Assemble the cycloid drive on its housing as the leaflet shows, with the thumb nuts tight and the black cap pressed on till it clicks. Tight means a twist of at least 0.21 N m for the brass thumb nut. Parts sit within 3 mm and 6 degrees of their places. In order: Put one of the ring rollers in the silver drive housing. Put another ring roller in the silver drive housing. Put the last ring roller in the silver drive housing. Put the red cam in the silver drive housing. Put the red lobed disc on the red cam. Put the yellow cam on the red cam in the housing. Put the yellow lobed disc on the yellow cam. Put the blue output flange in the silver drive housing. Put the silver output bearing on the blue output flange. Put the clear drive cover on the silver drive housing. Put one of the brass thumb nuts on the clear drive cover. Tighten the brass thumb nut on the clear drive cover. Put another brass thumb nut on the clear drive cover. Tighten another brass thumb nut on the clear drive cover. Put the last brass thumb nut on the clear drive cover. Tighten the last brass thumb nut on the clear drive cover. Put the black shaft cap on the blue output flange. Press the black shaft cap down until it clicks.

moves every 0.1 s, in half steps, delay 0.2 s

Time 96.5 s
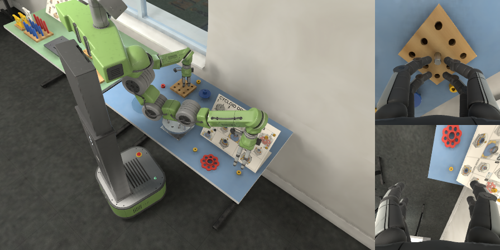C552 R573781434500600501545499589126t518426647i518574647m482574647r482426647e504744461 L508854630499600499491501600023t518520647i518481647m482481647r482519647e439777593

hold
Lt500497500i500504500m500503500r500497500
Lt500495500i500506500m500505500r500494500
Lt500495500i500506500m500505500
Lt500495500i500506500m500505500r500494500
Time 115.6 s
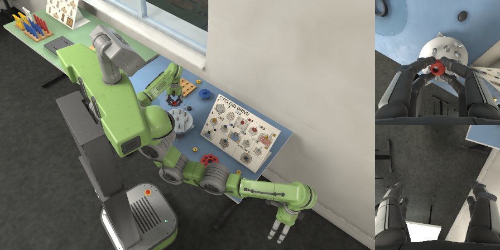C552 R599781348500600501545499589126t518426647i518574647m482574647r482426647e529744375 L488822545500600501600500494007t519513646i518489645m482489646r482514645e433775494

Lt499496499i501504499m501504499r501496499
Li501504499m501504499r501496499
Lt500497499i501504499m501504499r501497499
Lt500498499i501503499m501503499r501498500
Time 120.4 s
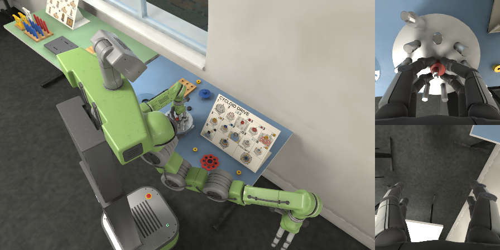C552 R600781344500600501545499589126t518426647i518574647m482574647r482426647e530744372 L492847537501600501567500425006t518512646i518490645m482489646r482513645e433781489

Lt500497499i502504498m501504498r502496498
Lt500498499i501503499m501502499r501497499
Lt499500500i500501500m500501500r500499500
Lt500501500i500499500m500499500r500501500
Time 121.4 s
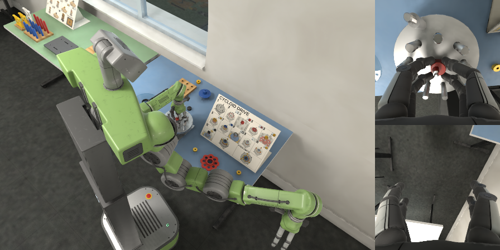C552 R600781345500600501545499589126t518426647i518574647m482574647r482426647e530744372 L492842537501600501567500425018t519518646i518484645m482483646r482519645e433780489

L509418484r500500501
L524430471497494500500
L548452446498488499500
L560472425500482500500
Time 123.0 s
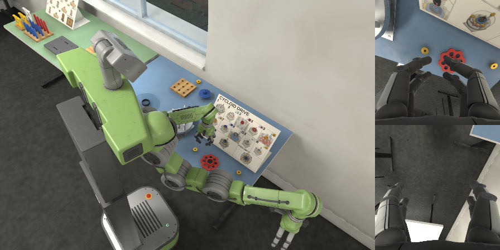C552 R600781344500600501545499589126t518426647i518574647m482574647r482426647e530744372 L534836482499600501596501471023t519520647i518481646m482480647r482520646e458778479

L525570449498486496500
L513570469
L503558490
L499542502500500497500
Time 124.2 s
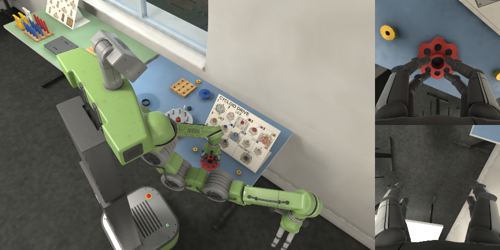C552 R600781344500600501545499589126t518426647i518574647m482574647r482426647e530744372 L542859470500600501598500480039t519528647i518473647m482473647r482527646e465781475

L497524498
L497520498
L498512499
L497506500
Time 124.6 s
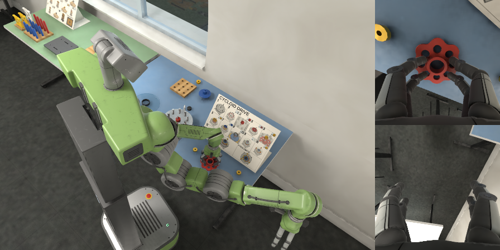C552 R600781344500600501545499589126t518426647i518574647m482574647r482426647e530744372 L542863470500600501598500480044t519530647i518470647m482470647r482530646e467781475

hold
hold
Lt500497500i500502500m500503500r500498500
L494504501t500495500i500508500m500508500r500492500
Lt500495500i500510500m500511500r500490500
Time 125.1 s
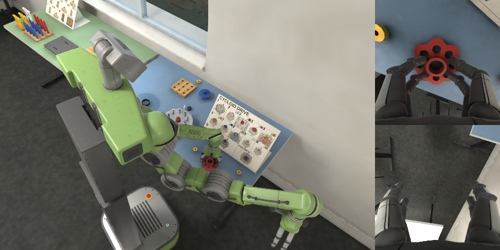C552 R600781344500600501545499589126t518426647i518574647m482574647r482426647e530744372 L542863470500600501598500480043t519530647i518470646m482469646r482530646e467780475

Lt500495500i500504500m500505500r500495500
Lt500495500i500498500m500505500r500504500
Lt500495498i500507498m500507498r500493498
Lt500486495i500522493m500521493r500479493
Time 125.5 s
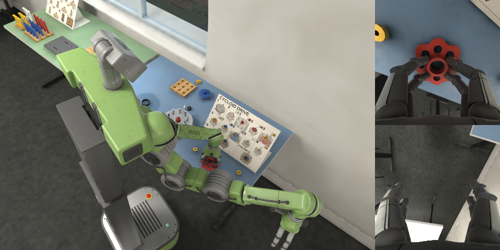C552 R600781344500600501545499589126t518426647i518574647m482574647r482426647e530744372 L542863470500600501598500480033t519524647i518475646m482476646r482524646e467780475

Lt500479491i500533486m500531486r500468486
L497502500i500530487m500528487r500473488
L497496500t499482493i500527489m500525489r500475489
L497490500t499484494i500525490m500523490r500476490
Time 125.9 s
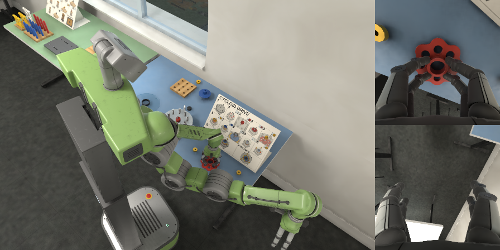C552 R600781344500600501545499589126t518426647i518574647m482574647r482426647e530744372 L542864470500600501598500480027t519521646i518478645m482480645r482520645e467781475

L497480500i500524491m500522491r500477491
L496470502r500478491
L495454506500498500500t499485494i500523491m500521491
L489438514500494500500
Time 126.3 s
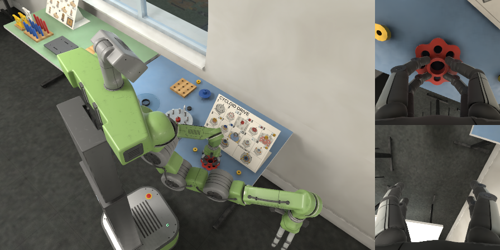C552 R600781344500600501545499589126t518426647i518574647m482574647r482426647e530744372 L542860470500600501598500480027t519521646i518478645m482480645r482520645e466781475

L477426531500488500500m500521492
L466420547500482500500
L457422562499478502500
L449428572500476503500
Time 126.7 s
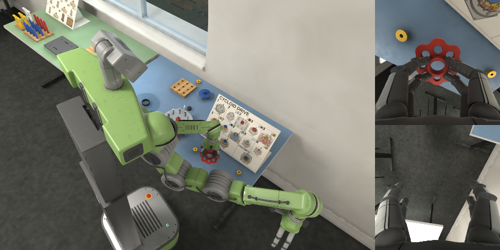C552 R600781344500600501545499589126t518426647i518574647m482574647r482426647e530744372 L538846476501600501599499488027t519521646i518478645m482480646r482520645e459781477

L444438576500474503500
L443444577500474503500
L442448582500474503500
L443452585502476501500
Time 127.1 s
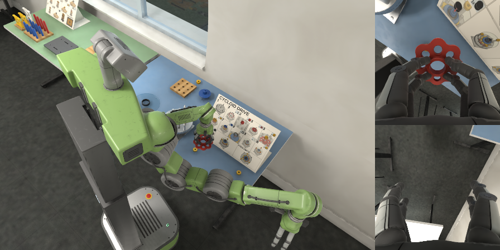C552 R600781344500600501545499589126t518426647i518574647m482574647r482426647e530744372 L526831493501600500600499509027t519521646i518478645m482480646r482520645e451781482

L439460587502476501500
L432466589500474503500
L429474587500474503500
L427482585500476503500
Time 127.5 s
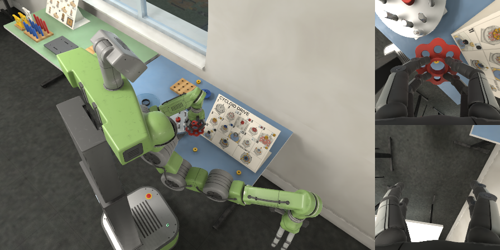C552 R600781344500600501545499589126t518426647i518574647m482574647r482426647e530744372 L515823509501600501597499525027t519521646i518478645m482480646r482520645e443779486

L429492589500476503500
L435502591502476501500
L444514583502482501500
L452524569502488501500
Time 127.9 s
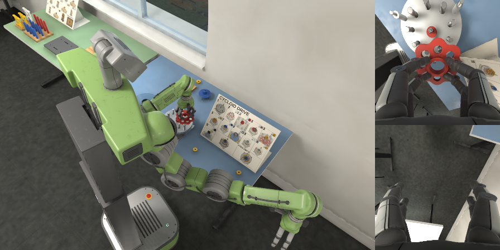C552 R600781344500600501545499589126t518426647i518574647m482574647r482426647e530744372 L500822530500600501590499543027t519521646i518478645m482480646r482520645e437778489

L468536543
L481542519
L490540503
L494532498
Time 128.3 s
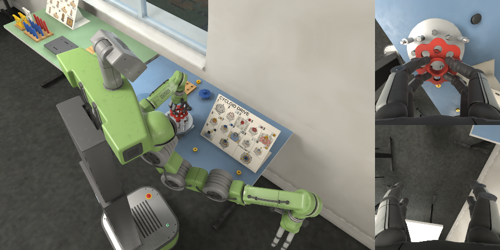C552 R600781345500600501545499589126t518426647i518574647m482574647r482426647e530744372 L495830537500600500589500546027t519521646i518478645m482480646r482520645e435781491

L496518499
L497506500
hold
hold
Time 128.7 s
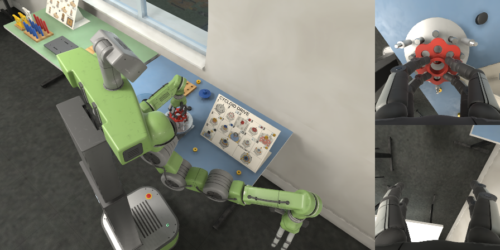C552 R600781344500600501545499589126t518426647i518574647m482574647r482426647e530744372 L494833537500600501589500546027t519521646i518478645m482480646r482520645e434783490

L498502499500498500500
L500506497
L500518497
L498526499498500499500
L498530499
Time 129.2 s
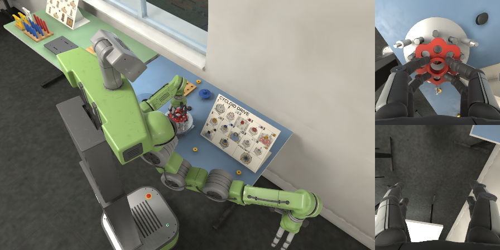C552 R600781344500600501545499589126t518426647i518574647m482574647r482426647e530744372 L495834537499600501588500547027t519521646i518478645m482480646r482520645e434784490

L497530498
L496526499500500500500
L496520499
L496520499
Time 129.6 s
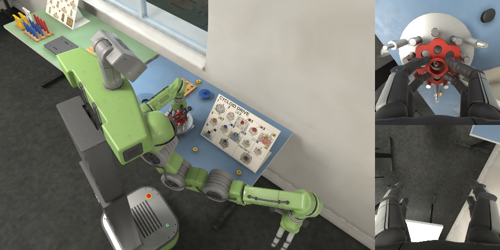C552 R600781345500600501545499589126t518426647i518574647m482574647r482426647e530744372 L494842537499600500588500547027t519521646i518478645m482480646r482520645e434786490

L497518500
L497510500
L498502499
hold
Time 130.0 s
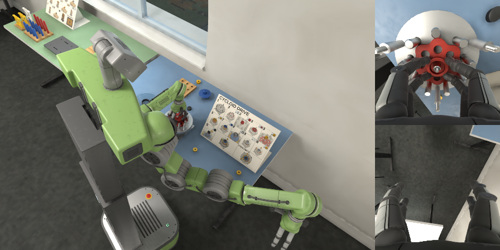C552 R600781345500600501545499589126t518426647i518574647m482574647r482426647e530744372 L494845537499600500588500547027t519521646i518478645m482480646r482520645e433787489

Lt499486495i501523491m501521491r501478491
Lt499489496i501517494m501516494r501483494
L497500500t500496499i500506498m500506498r500494498
Lt500501500i500499500m500499500r500501500
Lt500501500i500499500m500499500r500501500
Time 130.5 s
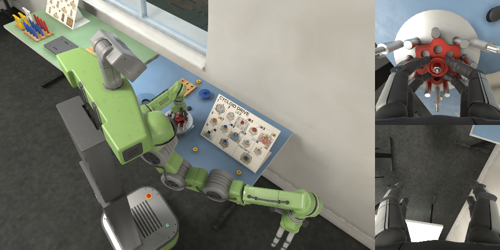C552 R600781345500600501545499589126t518426647i518574647m482574647r482426647e530744372 L494845537500600500588500547028t519522646i518478646m482480646r482520645e433787489

Lt500501500i500499500m500499500r500501500
L497490500t500502500i500499500m500498500r500502500
L499476502i500499500
L500450503i500499500
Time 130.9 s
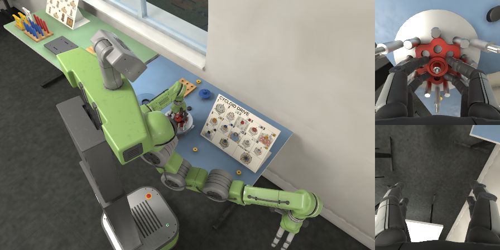C552 R600781344500600501545499589126t518426647i518574647m482574647r482426647e530744372 L494845537499600500588500547033t519524646i518475646m482478646r482522646e433787489

L500430503500498500500
L498420506500492500500m500497500r500502500
L497424510499484502500t499501500i500499500r500503500
L496438522499474502500m500497501r500503501
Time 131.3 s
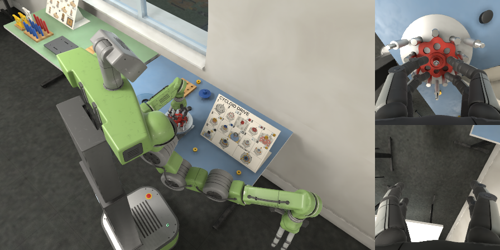C552 R600781344500600501545499589126t518426647i518574647m482574647r482426647e530744372 L495832537500600501587500549035t519525646i518474646m482476646r482524646e434783490

L494456535500466500500t499502501i500499501
L493470547500464500500i500499501
L491478553499464502500
L490482554500464500500
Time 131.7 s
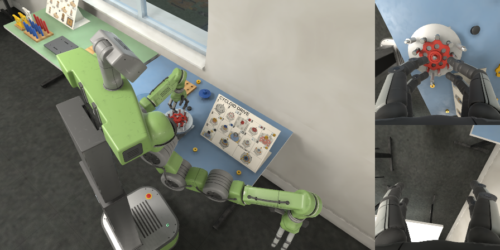C552 R600781344500600501545499589126t518426647i518574647m482574647r482426647e530744372 L494822544500600500574500567038t518527647i518473647m482473647r482527647e438778495

L491484553500464500500
L489494552500464500500
L490506547502466501500
L493524532503474500500
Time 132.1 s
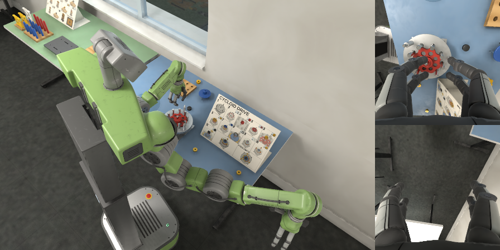C552 R600781345500600501545499589126t518426647i518574647m482574647r482426647e530744372 L493819554499600500556501583039t518528647i518473647m482473647r482527647e441776502

L498532516501484498500
L499522504
L497506500501498498500
hold
